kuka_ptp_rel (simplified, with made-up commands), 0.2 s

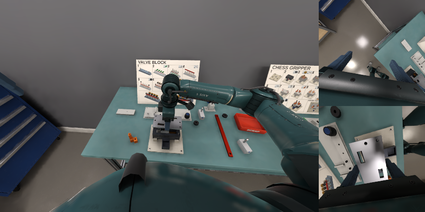R joints 70 34 -77 109 -105 97 -2, 415 -110 973, 0 0 -100, -96 28 0, 75. L joints -3 119 17 111 -69 81 -134, 403 400 1210, 24 8 -97, 34 -94 0, 110. Torso joints 464. Base. Head -10 45. Camera 109 -14 1395, 70 -12 -71, -17 -98 0

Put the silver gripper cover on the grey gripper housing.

R: PTP_REL {A1 -1.04, A2 0.06, A3 -0.93, A4 1.06, A5 -1.53, A6 -1.00, A7 -0.23}
R: GRIP(65.9)
